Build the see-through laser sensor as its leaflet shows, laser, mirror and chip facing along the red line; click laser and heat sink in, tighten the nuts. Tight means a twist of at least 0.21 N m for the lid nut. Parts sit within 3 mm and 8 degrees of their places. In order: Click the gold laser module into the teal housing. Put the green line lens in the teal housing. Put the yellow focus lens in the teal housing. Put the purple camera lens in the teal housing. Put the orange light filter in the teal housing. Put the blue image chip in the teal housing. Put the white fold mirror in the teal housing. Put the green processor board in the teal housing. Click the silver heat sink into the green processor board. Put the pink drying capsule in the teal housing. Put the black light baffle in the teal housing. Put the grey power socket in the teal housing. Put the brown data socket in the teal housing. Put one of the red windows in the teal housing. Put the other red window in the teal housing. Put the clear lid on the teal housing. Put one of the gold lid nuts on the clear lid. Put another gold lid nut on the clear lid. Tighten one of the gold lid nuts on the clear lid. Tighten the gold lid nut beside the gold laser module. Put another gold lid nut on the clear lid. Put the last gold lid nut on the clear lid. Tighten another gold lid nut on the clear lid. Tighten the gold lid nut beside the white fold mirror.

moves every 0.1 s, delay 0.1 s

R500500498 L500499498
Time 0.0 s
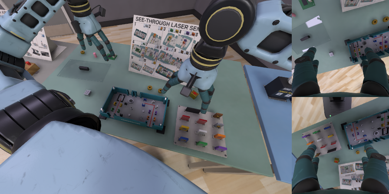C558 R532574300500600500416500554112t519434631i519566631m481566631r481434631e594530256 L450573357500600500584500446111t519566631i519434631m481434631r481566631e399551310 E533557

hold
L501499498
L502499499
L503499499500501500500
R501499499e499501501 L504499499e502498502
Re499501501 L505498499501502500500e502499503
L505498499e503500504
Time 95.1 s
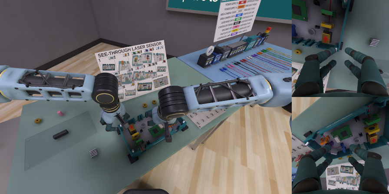C548 R514606316496593536401501489042t518471631i519529631m481529631r481471631e591543295 L467607312493599510426502433020t518518631i519482631m481482631r481519631e399536285 E500547

R459514509504488502500 L433493482496490498500
R470516507 L433493482496490498500
R481515504 L433494482496491498500
R490510502 L433495482496491498500
L433496482497492498500
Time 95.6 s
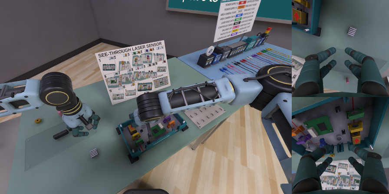C547 R497612320489591540404500472042t518471631i519529631m481529631r481471631e578546300 L440604306497600504436502423020t518518631i519482631m481482631r481519631e379544259 E500547

L434497482497492499500
L438499483498493499500
L445502484498495500500e499522453
L454506487e502520465
L466511490499498501500e502515474
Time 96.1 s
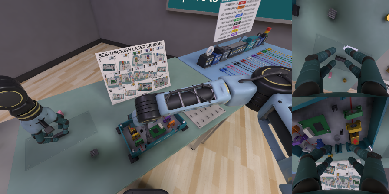C547 R496613320488591540404500472042t518471631i519529631m481529631r481471631e577547301 L413603299501600501444501417020t518518631i519482631m481482631r481519631e374554233 E500547

L478512493
L488509496
hold
hold
hold
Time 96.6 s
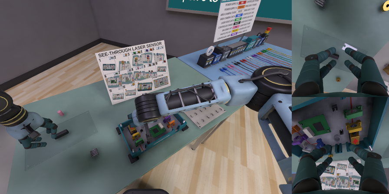C547 R496613321488591540404500472042t518471631i519529631m481529631r481471631e577547301 L404607297500600500446501416020t518518631i519482631m481482631r481519631e374558226 E500547

hold
hold
hold
R503500499 L503499499
hold
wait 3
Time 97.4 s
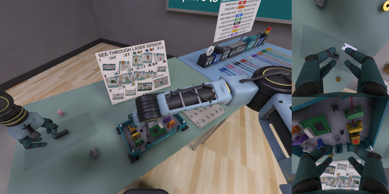C547 R496613321488591540404500472042t518471631i519529631m481529631r481471631e578547301 L404607297500600500446500416020t518518631i519482631m481482631r481519631e374558226 E500547

B500500501
B495500509
B486501525
B475502543
L500498494 B468502556
B464501562
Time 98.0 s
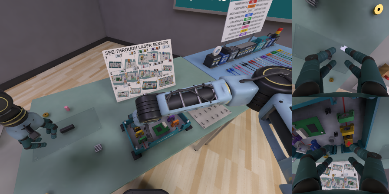C548 R496613319488591540404499472042t518471631i519529631m481529631r481471631e577547299 L404607296500600500446500416020t518518631i519482631m481482631r481519631e374558224 E500547

B465501560
B470502552
B480501537
R502501502500500500500 B491500518
hold
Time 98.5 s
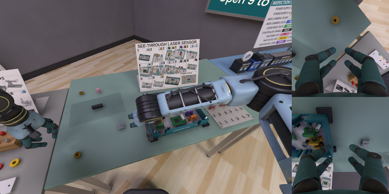C547 R496613321488591540404500472042t518471631i519529631m481529631r481471631e578548302 L405607297500600501446501416020t518518631i519482631m481482631r481519631e375558228 E500547

hold
R501500501
hold
hold
hold
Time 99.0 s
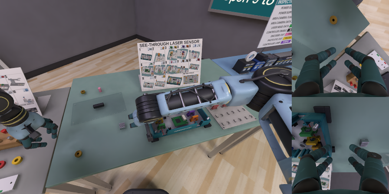C548 R496613320488591540404500472042t518471631i519529631m481529631r481471631e577547300 L404607297500600500446500416020t518518631i519482631m481482631r481519631e374558226 E500547

hold
hold
hold
hold
R493491500
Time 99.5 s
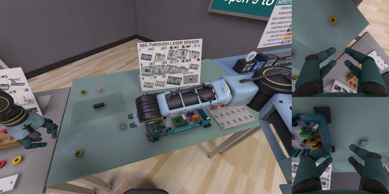C547 R496613321488591540404500472042t518471631i519529631m481529631r481471631e578547301 L404607297500600500446500416020t518518631i519482631m481482631r481519631e374558226 E500547

R484486503
R470488508
R458497510
R451509512
R451517512
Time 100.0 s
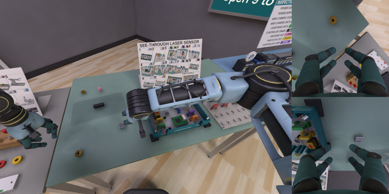C547 R488610323489591540404500472042t518471631i519529631m481529631r481471631e570547302 L404607297500600500446500416020t518518631i519482631m481482631r481519631e374558226 E500547

R458523510
R466525507501500501500
R477525505
R486523503e482510498
R493517501 Le500500501
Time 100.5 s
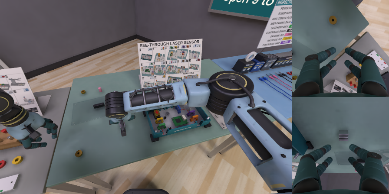C547 R471618327489591540404500473042t518471631i519529631m481529631r481471631e553553303 L404607297500600500446500416020t518518631i519482631m481482631r481519631e375558226 E500547

hold
hold
hold
hold
R502508498
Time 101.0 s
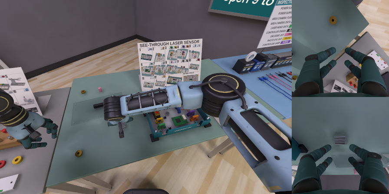C547 R469623328488591541404500473042t518471631i519529631m481529631r481471631e550554302 L404607297500600500446500416020t518518631i519482631m481482631r481519631e375558226 E500547

R502515498t500505500i500494500m500495500r500506500
R502519498t500510500i500490500r500510500
R502516498t500504500i500495500m500494500r500505500
R501510498t500504500i500495500m500494500r500505500
Rt500501500i500499500m500497500r500501500
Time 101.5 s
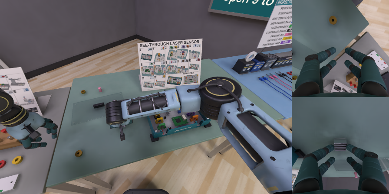C547 R470628327488591541404500472028t518477631i519522631m481524631r481478631e550556302 L404607297500600500446500416020t518518631i519482631m481482631r481519631e375558226 E500547

Rt500504499i500494498m500494498r500506498
Rt500509497i500486495m500487495r500514495
Rt500514495i500478492m500479492r500521492
R501499499t500514495i500479492m500483493r500518493
R501495499t500515495i500478491m500489495
